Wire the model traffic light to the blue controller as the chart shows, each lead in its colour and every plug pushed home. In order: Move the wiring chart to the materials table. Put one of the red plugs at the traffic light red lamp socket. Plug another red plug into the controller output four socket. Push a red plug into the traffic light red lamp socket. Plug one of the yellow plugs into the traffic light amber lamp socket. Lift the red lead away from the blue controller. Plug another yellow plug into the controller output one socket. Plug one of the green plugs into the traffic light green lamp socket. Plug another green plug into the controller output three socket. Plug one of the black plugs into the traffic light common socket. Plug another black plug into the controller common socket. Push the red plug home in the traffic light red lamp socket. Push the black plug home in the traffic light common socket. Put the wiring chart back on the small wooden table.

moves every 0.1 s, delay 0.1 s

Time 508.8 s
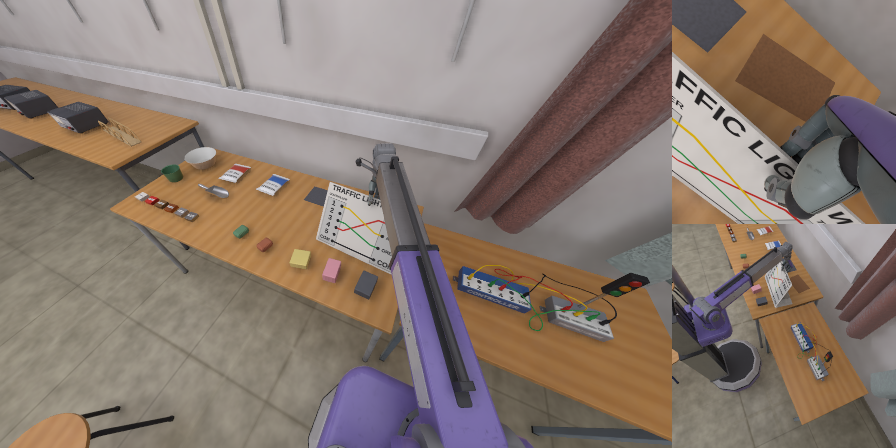C549 R537666426476584451535555576006t515536622i521557622m504556624r488560620l472560608e543610402 E523549

Rt500505500i500501500m500496499r500495500l500495499
Rt500505499i500502500m500498499r500495500l500495499
Rt501511495i500494498m500495497r500493500l500494499
Rt503524487i499485495m501490495r500493500
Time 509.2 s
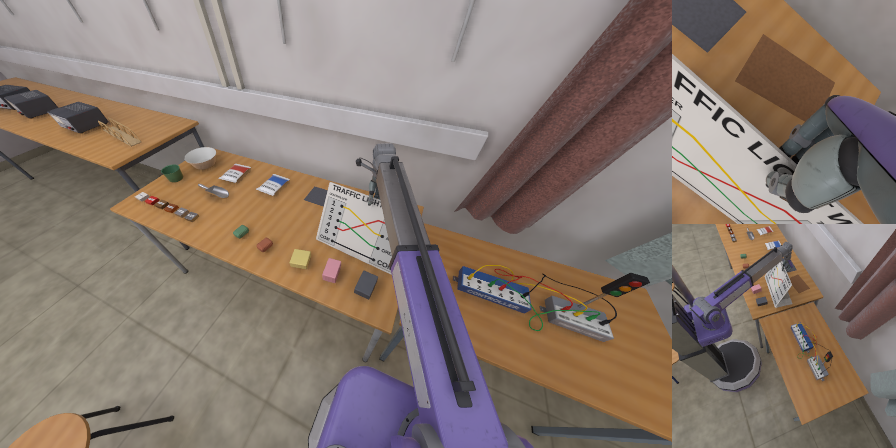C549 R537666426476584451535555576001t515540622i521557621m504554624r488554620l472554607e543610402 E523549

Rt506534478i498479491m501485492r501493497
Ri498481492r501492497
Rt505534478i498481491m500486493
R499496496501500499500r501494497
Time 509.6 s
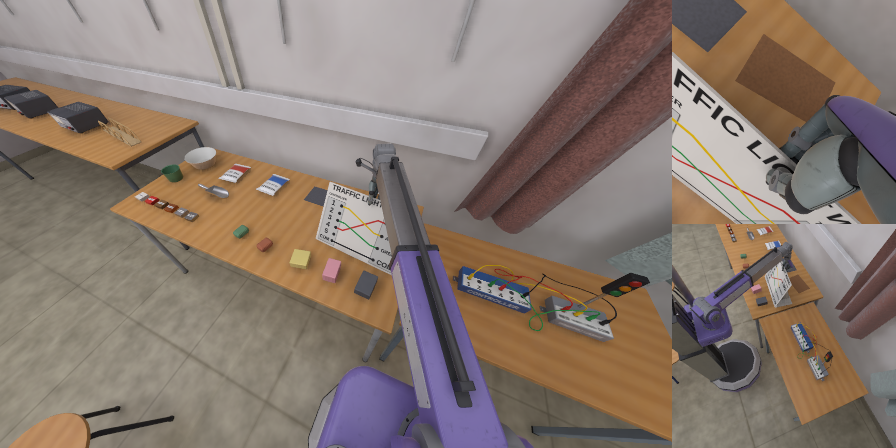C549 R537666426476584451535555576000t517541622i522553621m509552623r488551620l472550606e543610402 E523549

R498495493502500498500m497486493r501493497
R495492489504500498500
R493491486506500497500
R491489483507500496500
